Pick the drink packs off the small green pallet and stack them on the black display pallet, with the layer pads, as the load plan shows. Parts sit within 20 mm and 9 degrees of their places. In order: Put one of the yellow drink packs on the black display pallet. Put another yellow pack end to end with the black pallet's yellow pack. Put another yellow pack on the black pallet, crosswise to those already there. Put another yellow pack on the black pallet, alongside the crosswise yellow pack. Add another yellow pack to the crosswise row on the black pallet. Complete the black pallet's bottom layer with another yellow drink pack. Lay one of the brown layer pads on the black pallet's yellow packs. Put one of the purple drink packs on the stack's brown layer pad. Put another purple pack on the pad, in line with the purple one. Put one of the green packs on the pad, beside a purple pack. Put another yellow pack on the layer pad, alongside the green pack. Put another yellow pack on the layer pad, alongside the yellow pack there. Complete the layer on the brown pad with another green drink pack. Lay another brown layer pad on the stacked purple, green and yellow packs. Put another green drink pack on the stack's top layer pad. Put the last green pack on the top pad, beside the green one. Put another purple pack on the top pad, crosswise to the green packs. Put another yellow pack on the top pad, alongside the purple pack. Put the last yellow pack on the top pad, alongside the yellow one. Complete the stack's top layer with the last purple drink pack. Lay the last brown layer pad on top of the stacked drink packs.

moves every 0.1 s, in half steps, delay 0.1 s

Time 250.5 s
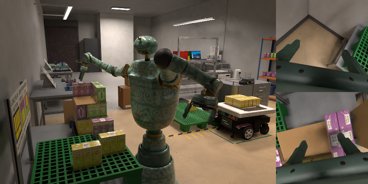C513 R366577715467594488463499593084e447559727 L566584471450566444425500566110e529514493

R521502393e486508492
R522508392e484504491
R524516391
R527522391497498499503
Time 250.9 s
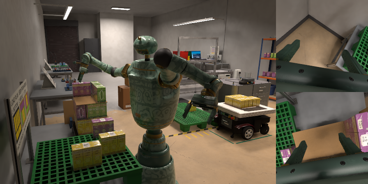C513 R370577692467594489464499593084e445560726 L566584471450566444425501566110e529514493

R528524393
R529526395
R528530398
R530534397
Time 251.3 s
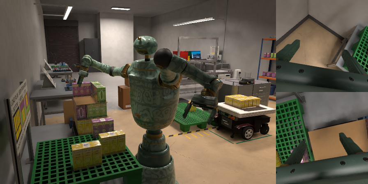C513 R375582670467594488463499593087e440557724 L566584471450566444425501566110e529514493

R530536397
R531538398497498499503
R532538400
R534540401497498499500
